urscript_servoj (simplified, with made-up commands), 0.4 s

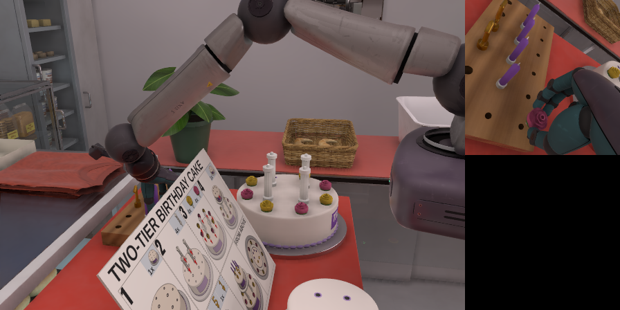R joints -3 74 23 62 116 -72 -46, 651 43 86, 0 0 -100, 6 -100 0, 23, tips 16 27 124, 23 65 125, 6 64 126, -10 40 63, -21 39 57. Torso joints 866. Base. Camera 107 727 539, 43 -83 -35, -89 -45 -2
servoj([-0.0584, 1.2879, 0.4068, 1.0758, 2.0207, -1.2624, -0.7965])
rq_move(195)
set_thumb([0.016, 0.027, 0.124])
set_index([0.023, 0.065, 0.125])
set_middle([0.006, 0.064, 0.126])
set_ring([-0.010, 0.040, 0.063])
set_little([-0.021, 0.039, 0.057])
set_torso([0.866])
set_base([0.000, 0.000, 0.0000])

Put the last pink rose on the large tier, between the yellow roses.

servoj([0.1059, 0.9514, 0.4184, 1.4873, 1.9336, -1.0923, -0.9153])
rq_move(234)
set_thumb([0.016, 0.038, 0.121])
set_index([0.023, 0.058, 0.123])
set_middle([0.006, 0.057, 0.123])
set_ring([-0.010, 0.040, 0.059])
set_little([-0.021, 0.040, 0.054])
